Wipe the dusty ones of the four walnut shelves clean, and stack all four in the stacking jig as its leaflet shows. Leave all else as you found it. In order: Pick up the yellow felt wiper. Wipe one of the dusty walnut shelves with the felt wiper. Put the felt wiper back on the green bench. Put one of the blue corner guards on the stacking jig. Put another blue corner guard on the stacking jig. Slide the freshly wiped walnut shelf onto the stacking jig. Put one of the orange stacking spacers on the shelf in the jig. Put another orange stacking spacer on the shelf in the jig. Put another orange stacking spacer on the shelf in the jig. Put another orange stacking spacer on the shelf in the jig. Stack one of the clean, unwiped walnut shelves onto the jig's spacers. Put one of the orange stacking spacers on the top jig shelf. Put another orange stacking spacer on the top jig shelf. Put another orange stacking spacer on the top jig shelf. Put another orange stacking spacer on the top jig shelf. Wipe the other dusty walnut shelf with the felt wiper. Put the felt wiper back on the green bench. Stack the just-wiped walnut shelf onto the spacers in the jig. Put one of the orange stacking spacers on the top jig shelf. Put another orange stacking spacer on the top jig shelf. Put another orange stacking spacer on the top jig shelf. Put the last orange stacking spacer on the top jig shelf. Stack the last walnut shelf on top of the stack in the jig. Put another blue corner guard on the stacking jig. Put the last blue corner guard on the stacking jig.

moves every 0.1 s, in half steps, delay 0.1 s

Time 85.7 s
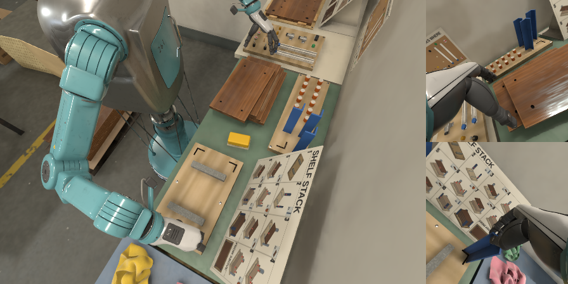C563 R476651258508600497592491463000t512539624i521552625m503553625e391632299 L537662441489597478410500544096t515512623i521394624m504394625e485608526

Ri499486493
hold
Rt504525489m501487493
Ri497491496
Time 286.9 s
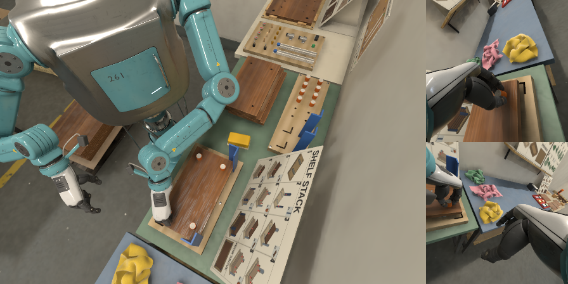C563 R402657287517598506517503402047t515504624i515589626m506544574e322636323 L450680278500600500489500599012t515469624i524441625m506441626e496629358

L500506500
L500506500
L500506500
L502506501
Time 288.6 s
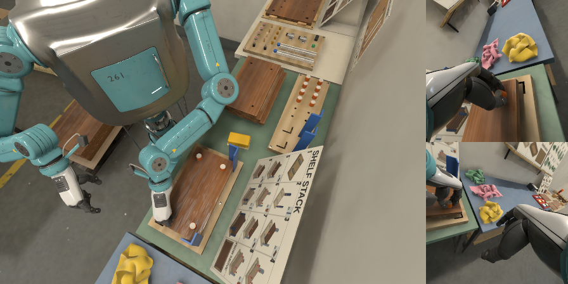C563 R402657287517598506517503402047t515504624i515589626m506544574e322636323 L450681278500600500489500599015t515470625i524440626m506440626e496629358

Lt500503500i500497500m500496500
Lt500508500i500491500m500490499
Li500490500m500489499
hold
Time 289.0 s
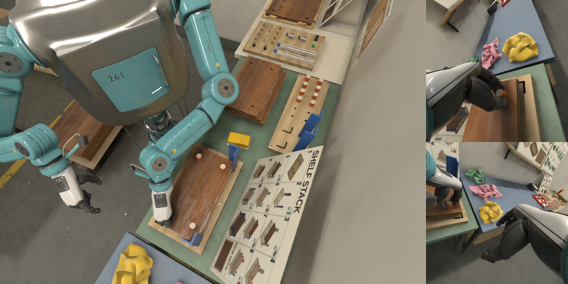C563 R402657287517598506517503402047t515504624i515589626m506544574e322636323 L450681278501600500489500599028t515476625i524433626m506433626e496629358

hold
hold
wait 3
L500496500
L500492500
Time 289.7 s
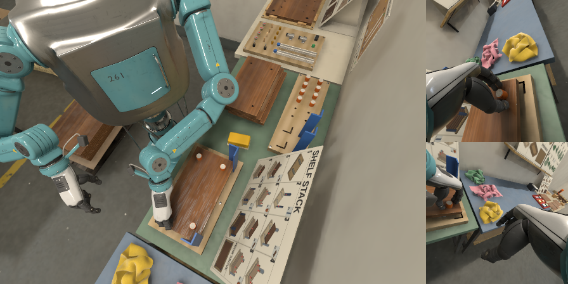C563 R402657287517598506517503402047t515504624i515589626m506544574e322636323 L450681278500600500489500599036t515479625i524428626m506427625e496629358

L500486500
L499482502
L500476500
L500472500
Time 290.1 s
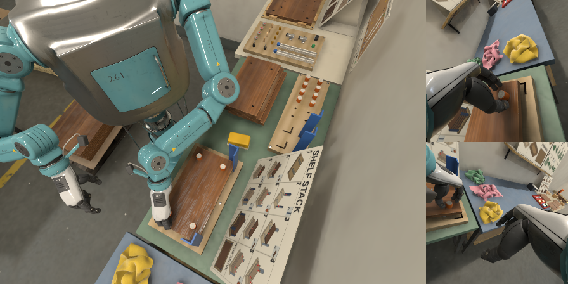C563 R402657287517598506517503402047t515504624i515589626m506544574e322636323 L450678278500600500489500599036t515479625i524428626m506427625e496628358

R504498500500498500500 L506466507
R510494497500496500500 L513458516500498500500
R517490494501494498500 L522446526500494500500
R524488492499492497500 L528436534502492501500
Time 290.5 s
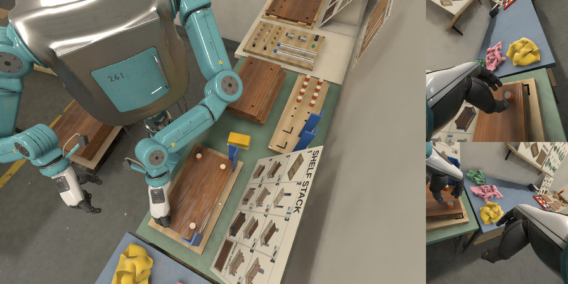C563 R403656287517598507519503402047t515504624i515589626m506544574e324636321 L452670281500600500488500599036t515479625i524428626m506427625e501626358

R531488492499490497500 L537436544501490503500e549482517
R533488493500488496500 L546440554500488506500e560488527
R533490493500488496500 L556448560498484510500e563496541
R533490493499490497500 L564456563498482512500e564502550
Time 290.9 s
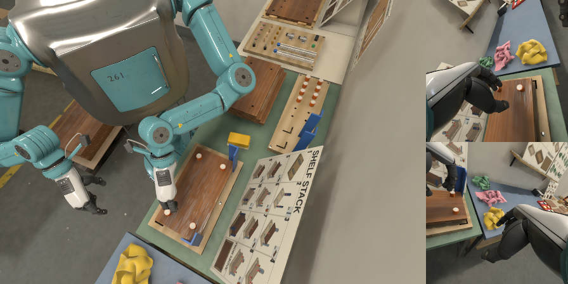C563 R409654285518598508526503403047t515504624i515589626m506544574e328637319 L458658289498600499481501598036t515479625i524428626m506427625e509624362

R533488493501490498500 L568462562499482515500e563500558
R530490494501490498500 L572466564499482515500
R528488494500488496500 L575472561498482512500
R529488492500488496500 L579480558498484510500
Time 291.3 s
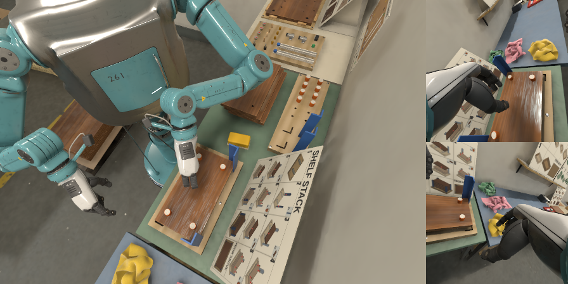C563 R416651284520598509534502406047t515504624i515589626m506544574e335638314 L474648304488599495467501594036t515479625i524428626m506427625e526624378

R529486492499490497500 L585488554498488510500
R529488492499490497500 L588496550499488508500
R528488494499490497500 L585500547497488507500e548478593
R526490493501490498500 L578502542497490507500
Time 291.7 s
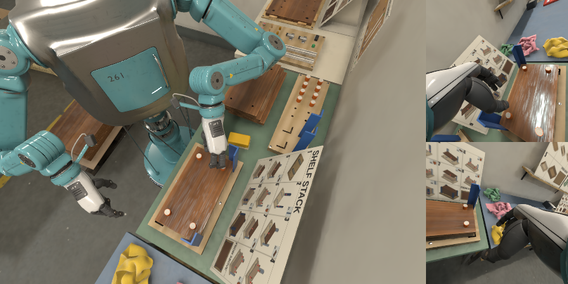C563 R422649282521597510541501409047t515504624i515589626m506544574e339638312 L490646313482598492459500591036t515479625i524428626m506427625e535623392

R524492494501492498500 L564504535498492506500
R519494496 L546504526499494504500
R509494499499498497500 L527502514
L511502506
